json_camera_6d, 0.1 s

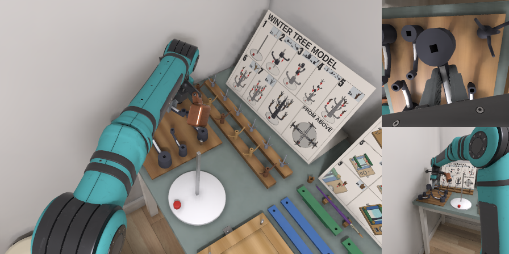R -65 -67 1095, -17 55 82, 73 -49 48, 14. Base. Camera 925, 0 -58 -81
{"arm": {"position": [-0.065, -0.067, 1.095], "rotation": [-0.664, -0.678, 0.314, 0.727, -0.489, 0.481], "gripper": 0.014}, "base": [0.000, 0.000, 0.000]}

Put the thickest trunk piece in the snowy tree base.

{"arm": {"position": [-0.049, -0.065, 1.052], "rotation": [-0.905, -0.407, 0.119, 0.388, -0.682, 0.620], "gripper": 0.000}, "base": [0.000, 0.000, 0.000]}
